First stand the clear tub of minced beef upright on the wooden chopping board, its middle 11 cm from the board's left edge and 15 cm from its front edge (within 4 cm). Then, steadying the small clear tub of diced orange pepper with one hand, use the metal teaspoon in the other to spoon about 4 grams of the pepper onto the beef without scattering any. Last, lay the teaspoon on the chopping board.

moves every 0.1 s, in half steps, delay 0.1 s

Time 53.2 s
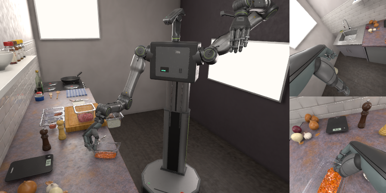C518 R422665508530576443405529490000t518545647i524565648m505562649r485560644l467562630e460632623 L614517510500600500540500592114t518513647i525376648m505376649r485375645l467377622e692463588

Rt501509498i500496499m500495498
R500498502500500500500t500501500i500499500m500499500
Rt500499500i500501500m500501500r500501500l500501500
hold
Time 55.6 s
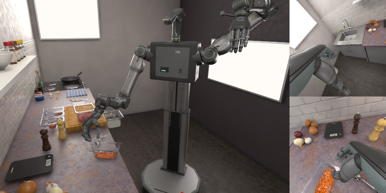C518 R421649519529577443405529491041t518526648i525585649m505585649r485585645l467588630e454632630 L614517510500600500540500592114t518513647i525376648m505376649r485375645l467377622e692463588

hold
R501496504
hold
hold
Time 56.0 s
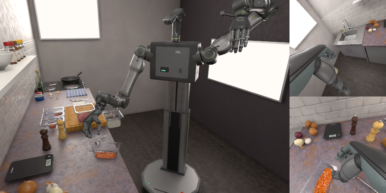C518 R421647520529577443405529490041t518526648i525585649m505585649r485585645l467588630e454632631 L614517510500600500540500592114t518513647i525376648m505376649r485375645l467377622e692463588

hold
hold
hold
hold
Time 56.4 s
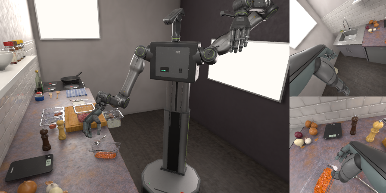C518 R421647520529577443405529490041t518526648i525585649m505585649r485585645l467588630e453632631 L614517510500600500540500592114t518513647i525376648m505376649r485375645l467377622e692463588

hold
hold
hold
hold
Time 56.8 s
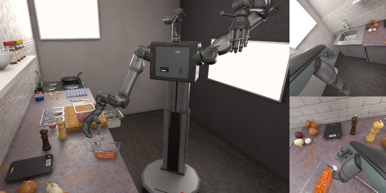C518 R421647520529577443405529490041t518526648i525585649m505585649r485585645l467588630e453632631 L614517510500600500540500592114t518513647i525376648m505376649r485375645l467377622e692463588

hold
hold
hold
hold
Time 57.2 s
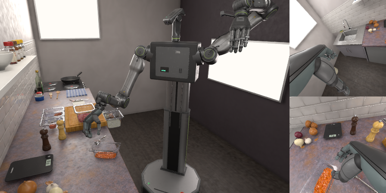C518 R421647520529577443405529490041t518526648i525585649m505585649r485585645l467588630e453632631 L614517510500600500540500592114t518513647i525376648m505376649r485375645l467377622e692463588

hold
hold
Rt500499500i500502501
Rt500492502i499511503m500492496r500495498l501499500
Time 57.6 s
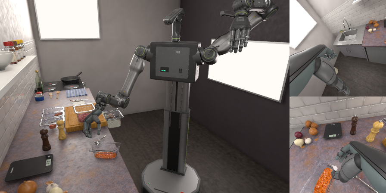C518 R421647520529577443405529490041t518526648i525585649m505585649r485585645l467588630e453632631 L614517510500600500540500592114t518513647i525376648m505376649r485375645l467377622e692463588

Rt499479502i496521502m501474476r501476485l503485496
Rt500470500i494532498m502468453r502462459l507466480
Rt500471497i494525497m502478453r503470448l507460454
Rt501481497i497516497m501495468r501489455l504477453
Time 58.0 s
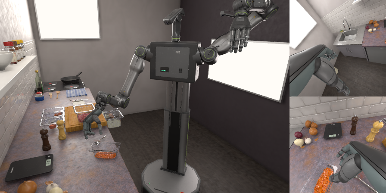C518 R421647520529577443405529490065t518501650i520614650m506553611r487551614l473560617e453632631 L614517510500600500540500592114t518513647i525376648m505376649r485375645l467377622e692463588

Rt500491498m501500486r501499480l501495466
Rr500500494l500501486
Rm500500498r500500497
Rr500502496l500500498
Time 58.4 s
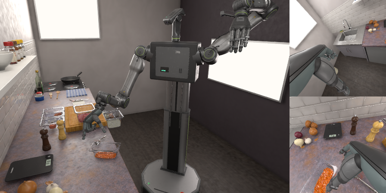C518 R421647520529577443405529490082t518487647i518623648m508552589r488546583l475546573e453632631 L614517510500600500540500592114t518513647i525376648m505376649r485375645l467377622e692463588

Li499500500m500503500
Rr500501498 Li497500500m500523497r500515501l500504502
Li495500500m501556479r500546492l503532508
Li495500500m502564451r502571461l507566492
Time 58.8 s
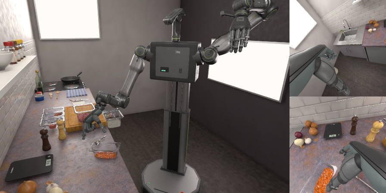C518 R421647520529577443405529490082t518487647i518623648m507552589r488548579l474546571e453632631 L614517510500600500540500592111t518513647i523376648m505392647r485386646l467381624e692463588

Li496500500m502543447r503557441l509569457
Lm502515464r503526450l505539444
Lr501504477l501508463
Lm500500496
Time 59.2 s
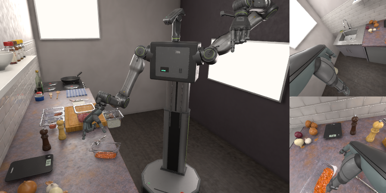C518 R421647520529577443405529490082t518487647i518623648m507552589r488548579l474546571e453632631 L614517510500600500540500592082t518513647i518378648m507448591r488453586l475456579e692463588

Lr500500497l501500498
Ll501500498
Lr500500497l501500498
Rt500505501i499499500 Lt500496501i500501500r500499497l500499497
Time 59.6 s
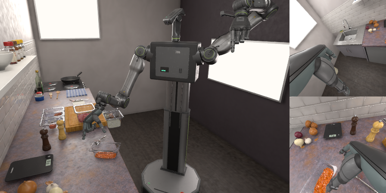C518 R421647520529577443405529490082t518487647i518623648m507552589r488548579l474546571e453632631 L614517510500600500540500592082t518513647i518378649m507448589r488453581l475454573e692463588

R498506510504502503500t500509501i499495501 L499512494499506504500t500493501i500505501
R499514518509506505500t500511501i500493501 L499530480499514508500t500490501i500507500
R500518526515508508500t500511500i500493499 L496556459500522516500t500490500i500506499
R502518529517508511500t500510500i500495499 L495576443499530522500t500490500i500506499
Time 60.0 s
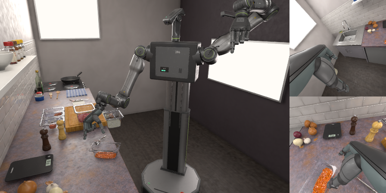C518 R421649522527579445404528493066t518498648i518612651m507552589r488548579l474546571e455633631 L614520508498600500544501590068t518504648i518387651m507448589r488452579l475453571e697470582

R500514528517508511500t500510500i500496498 L491582440498530524500t500489500i500507499
R500510526513506508500t500509498i500495499 L488572450497526522500t500489500i500508500
R499506522511506508500t500510492i500493500 L485556465495520517500t500489500i500510500
R496504524509504505500t500511484i500491495 L483544477496516516500t500490500i500510500e523604441
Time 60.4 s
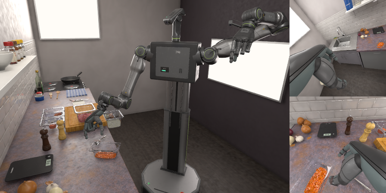C518 R421652526520585451403522499047t518513645i518604649m507552589r488548579l474546571e459634630 L612533497484599501558509581047t518488648i518398649m507448589r488452579l475453571e706491567

R496504524509504505500t501510482i500490489 L483540481496516514500t500490500i500511500e519614442
R498504524509504505500t501506488i500490484 L479548477496516516500t500501500i500501500
R500504526511506508500t501506495i501491485 L475562468493518519500t500492499i500509499m500500498r500500498l500500499
R502504529513508508500t501508499i502491492 L467572463492520523500t500501500i500502500m500500499r500500499l500500499
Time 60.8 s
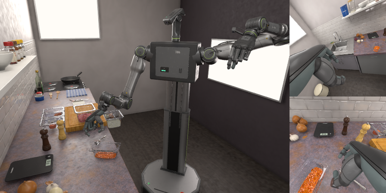C518 R420653530516588455402520502031t519523628i518591635m507552589r488548579l474546571e461635630 L608539493477597500563515576038t518482648i518406649m507448589r488452579l475453571e709511557

R501506533515510508500t501510500i501491497 L458580459492520525500t500497500i500504500l501500500
R502506539515510508500t501507500i501490500 L447582461490520527500t500494499i500506499l501500500
R501508543517510509500i501495500 L439586460489518529500t499500500i499500500m500500501r500500501l500500501
R503510543517512509500t501503500i501495500 L433588461488516528500t499500500i499500500
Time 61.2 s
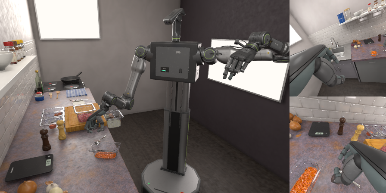C518 R420654535510592461401514509015t520533628i520579630m507552589r488548579l474546571e465636630 L601553486463593500569527567028t518476648i518414649m507448588r488452578l475453570e706540546

R505514543519512507500t499496500i500498499l501500499 L429590461488514528500t500501501
R509516544521514507500t499496500i500499500 L423592462488514526500
R511520544521512505500t499500500i500498500 L419594463488512526500
R514524543522512503500t500504500 L412594466488510526500
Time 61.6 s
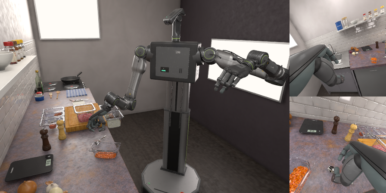C518 R421656543503596471402509517016t520531628i521577630m507552589r488548578l475546571e470638630 L589567479449586498569542559030t518477648i518411649m507448588r488452579l475453571e695572540

R514528543524512502500t501505500 L406594469488508524500
R516530543524512502500t501503499i501496499m500500499 L401592474488506522500
R516532541524512500500t500499500i500499500m501500500 L398590478491506519500
R516532539524510500500m501500500 L396588482491504517500
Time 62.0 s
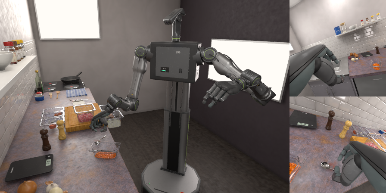C518 R423661550500599483403504524009t521536628i521574629m507552588r488548578l475546571e475639629 L573583473437578496565555553030t518477648i518411649m507448588r488452579l475453571e675599539

R515530533522510499500t500501500m500500501 L393586487492506513500
R515528531520508499500m499500500 L390586493492506511500
R514524524518506499500 L387584497493506509500
R509518518 L386582503493506509500
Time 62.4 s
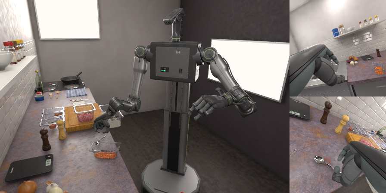C518 R426666555500600495404501530009t521536628i521575630m507552588r488548578l475546571e479639628 L556597470431572495562562548030t518477648i518411649m507448588r488452579l475453571e653616542

R504510511508502499500 L383578508493508507500
L382576514491510505500
L382572518491510503500
L381572524492512501500
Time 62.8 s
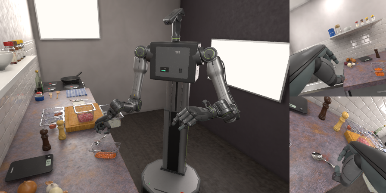C518 R427668557500600500405500531009t521536628i521575630m507552588r488548578l475546571e480639627 L537610470428569496562566542030t518477648i518411649m507448588r488452579l475453571e631625546

L380570528492512501500
L381568534492514501500
L381564538492516501500
L384564545492518499500
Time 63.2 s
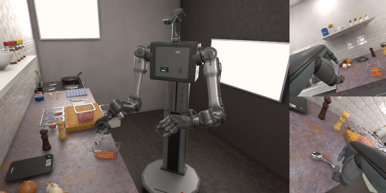C518 R427668557500600500405500531009t521536628i521575630m507552588r488548578l475546571e480639627 L517622474427569498564569535030t518477648i518411649m507448588r488452579l475453571e613629551

L385562549490520498500
L388560554488520498500
L390558556488522498500
L393558560488524498500
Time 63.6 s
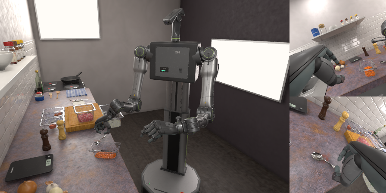C518 R426668557500600500405500531009t521536628i521575630m507552588r488548578l475546571e480639627 L498633482428569502568570523030t518477648i518411649m507448588r488452579l475453571e597629554

L395556567486526498500
L398560573484528500500
L401560576484528500500
L423550565486524500500
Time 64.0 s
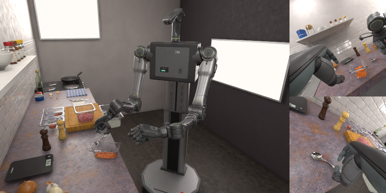C518 R426668557500600500405500531009t521536628i521575630m507552588r488548578l475546571e480639627 L480643492429570507570571508030t518477648i518411649m507448588r488452579l475453571e583625556

L448532547490518500500
L476516527
hold
hold
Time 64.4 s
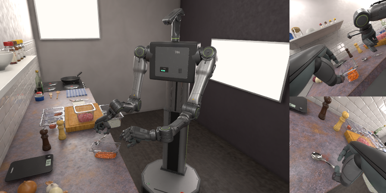C518 R426668557500600500405500531009t521536628i521575630m507552588r488548578l475546571e480639627 L471649500430570510571571497030t518477648i518411649m507448588r488452579l475453571e578623556

hold
hold
hold
hold
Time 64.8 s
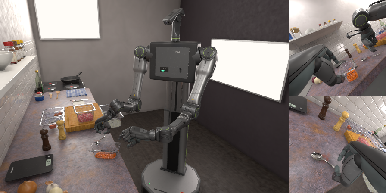C518 R426668557500600500405500531009t521536628i521575630m507552588r488548578l475546571e480639627 L471649500430570510571571497030t518477648i518411649m507448588r488452579l475453571e578623556

hold
L504496503
hold
L504496503
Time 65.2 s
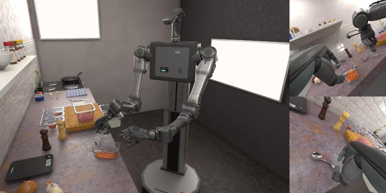C518 R426668557500600500405500531009t521536628i521575630m507552588r488548578l475546571e480639627 L471649500430571510571571497030t518477648i518411649m507448588r488452579l475453571e578623556

hold
R502498500
hold
hold
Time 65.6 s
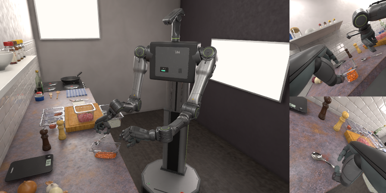C518 R426668557500600500405500531009t521536628i521575630m507552588r488548578l475546571e480639627 L471649500430571510571571497030t518477648i518411649m507448588r488452579l475453571e578623556

hold
hold
hold
hold
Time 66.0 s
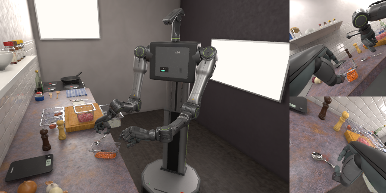C518 R426668557500600500405500531009t521536628i521575630m507552588r488548578l475546571e480639627 L471649500430571510571571497030t518477648i518411649m507448588r488452579l475453571e578623556

hold
hold
hold
hold
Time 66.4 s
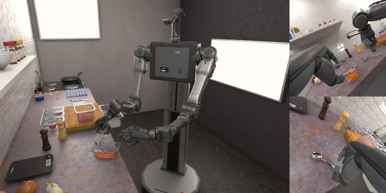C518 R426668557500600500405500531009t521536628i521575630m507552588r488548578l475546571e480639627 L471649500430571510571571497030t518477648i518411649m507448588r488452579l475453571e578623556

hold
hold
hold
hold
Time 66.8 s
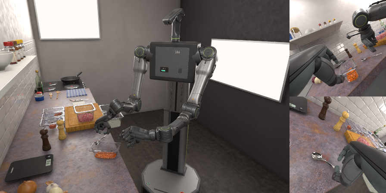C518 R426668557500600500405500531009t521536628i521575630m507552588r488548578l475546571e480639627 L471649500430571510571571497030t518477648i518411649m507448588r488452579l475453571e578623556

hold
hold
hold
hold
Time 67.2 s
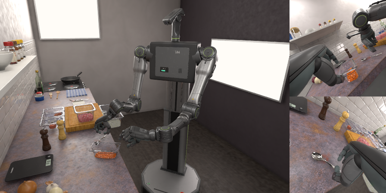C518 R426668557500600500405500531009t521536628i521575630m507552588r488548578l475546571e480639627 L471649500430571510571571497030t518477648i518411649m507448588r488452579l475453571e578623556

hold
hold
hold
hold
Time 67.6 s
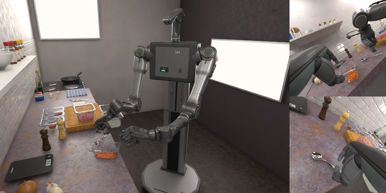C518 R426668557500600500405500531009t521536628i521575630m507552588r488548578l475546571e480639627 L471649500430571510571571497030t518477648i518411649m507448588r488452579l475453571e578623556

hold
hold
hold
hold
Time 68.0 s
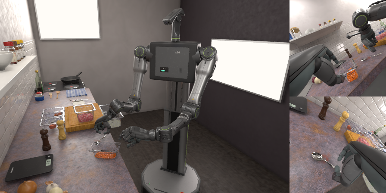C518 R426668557500600500405500531009t521536628i521575630m507552588r488548578l475546571e480639627 L471649500430571510571571497030t518477648i518411649m507448588r488452579l475453571e578623556

hold
hold
hold
hold
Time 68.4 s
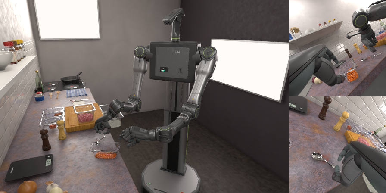C518 R426668557500600500405500531009t521536628i521575630m507552588r488548578l475546571e480639627 L471649500430571510571571497030t518477648i518411649m507448588r488452579l475453571e578623556

hold
hold
R502500500
R504504501
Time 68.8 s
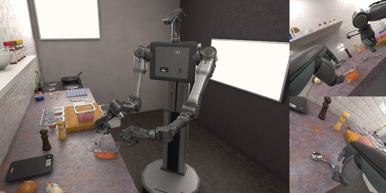C518 R426668557500600500405500531009t521536628i521575630m507552588r488548578l475546571e480639627 L471649500430571510571571497030t518477648i518411649m507448588r488452579l475453571e578623556

R504510501
R504512501
R504514503
R504512501
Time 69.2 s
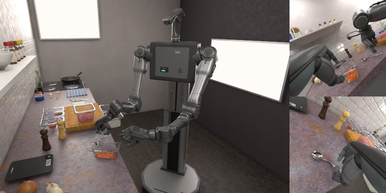C518 R427670557500600500405500531009t521536628i521575630m507552588r488548578l475546571e480639628 L471649500430571510571571497030t518477648i518411649m507448588r488452579l475453571e578623556

R504512503
R504512501
R502512500
R502512500
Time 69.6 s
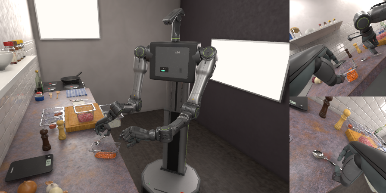C518 R427673557501600500405500531009t521536628i521575630m507552588r488548578l475546571e481639628 L471649500430571510571571497030t518477648i518411649m507448588r488452579l475453571e578623556

R502512500
R502512502
R504512503
R502510502
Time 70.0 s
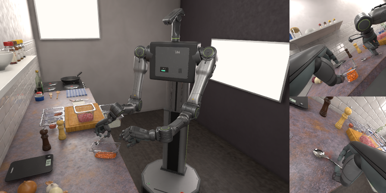C518 R427675557500600500405500531009t521536628i521575630m507552588r488548578l475546571e481639629 L471649500430571510571571497030t518477648i518411649m507448588r488452579l475453571e578623556

R502510500
R502508500
R502508500
R502508502
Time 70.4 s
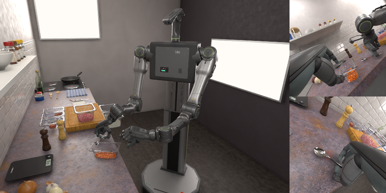C518 R427677557500600500405500531009t521536628i521575630m507552588r488548578l475546571e481640629 L471649500430571510571571497030t518477648i518411649m507448588r488452579l475453571e578623556

R502508502
R502496502
Ri499501501
Ri499502501
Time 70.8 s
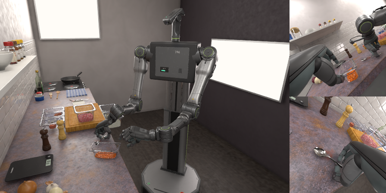C518 R427677557500600500405500531009t521537628i521574629m507552588r488548578l475546571e481640629 L471648500430570510571571497030t518477648i518411649m507448588r488452579l475453571e578623556

hold
hold
hold
hold
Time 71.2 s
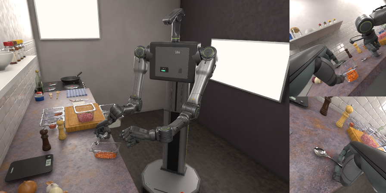C518 R427677557500600500405500531009t521537628i521576630m507552588r488548578l475546571e481640629 L471649500430571510571571497030t518477648i518411649m507448588r488452579l475453571e578623556

Ri500499500
R504498501t500502500i500497500
Rt500504500i501495500
Ri501495500
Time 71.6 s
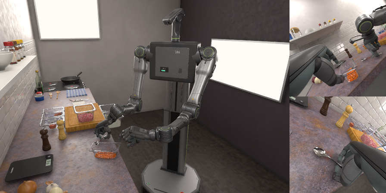C518 R427677557500600500405500531007t521538628i521574630m507552588r488548578l475546571e481640629 L471649500430571510571571497030t518477648i518411649m507448588r488452579l475453571e578623556

Ri501495500
Rt500501500i500495500
Rt500502500i500495500
Rt500503500i500495500
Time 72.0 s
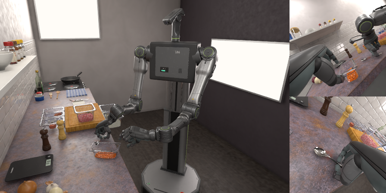C518 R427677557500600500405500531001t521541628i522568630m507552588r488548578l475546571e482640629 L471649500430571510571571497030t518477648i518411649m507448588r488452579l475453571e578623556

Rt500504500i501495500
Rt500504500i501495500
Rt500499500i500499499
R502500502t500501499i500498498m500500499r500500499
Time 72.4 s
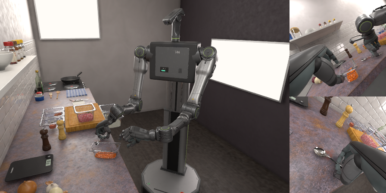C518 R427677557500600500405500531000t521544628i523564631m507551588r488548578l475546571e481640629 L471648500430570510571571497030t518477648i518411649m507448588r488452579l475453571e578623556

Rt500503498i500497497m500500496r500500496l500500497
Rl501500497
R502500502500502502500t501504498m500500496r500500496l501501497
Ri500497500m500500496r500500497l501501497
